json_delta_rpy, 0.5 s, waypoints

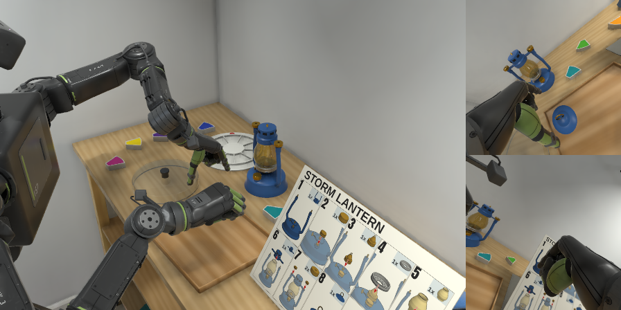R 536 -123 202, 61 31 -73, 65 33 68, 0, tips 21 44 81, 17 48 124, 6 44 74, -10 40 66, -22 38 60. L 483 144 126, 0 0 -100, -87 -49 0, 70, tips 15 11 123, 16 -105 124, 6 -44 76, -10 -40 66, -22 -39 60. Base. Camera 482 -962 870, 5 85 -53, 100 -7 -2

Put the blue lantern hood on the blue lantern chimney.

{"right": {"position": {"x": -0.1, "y": 0.1, "z": 0.0}, "thumb": {"thumb_x": 0.0, "thumb_y": 0.1, "thumb_z": 0.1}, "index": {"index_x": 0.2, "index_y": -0.4, "index_z": 0.4}, "ring": {"ring_x": -0.2, "ring_y": -0.8, "ring_z": 0.3}, "little": {"little_x": 0.3, "little_y": 0.6, "little_z": 0.5}}, "left": {"position": {"x": -1.1, "y": 0.6, "z": -17.0}, "grip": 0.57, "thumb": {"thumb_x": 0.0, "thumb_y": -16.1, "thumb_z": 1.7}, "index": {"index_x": -1.3, "index_y": 10.7, "index_z": 1.9}, "middle": {"middle_x": 0.0, "middle_y": 0.0, "middle_z": -2.0}, "ring": {"ring_x": 0.0, "ring_y": 0.1, "ring_z": 0.0}, "little": {"little_x": 0.2, "little_y": 0.0, "little_z": 0.1}}, "base": {"forward": 0.1, "left": -0.3, "turn_left": 0.0}}
